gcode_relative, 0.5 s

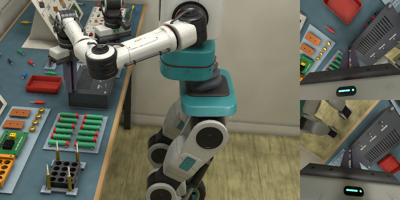R 312 -40 79, 0 0 -100, 86 51 0, 8. L 447 143 79, 0 0 -100, -72 -70 0, 8. Base. Camera 178 1660 984, -1 -85 -53, -100 -1 4

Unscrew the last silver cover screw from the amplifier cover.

T1 G91 G1 X0.7 Y-0.8 Z0.5 A0.3 B-0.1 C49.2 S0.4
T2 G91 G1 X-0.3 Y-0.3 Z0.4 A0.0 B0.0 C49.7 S0.0
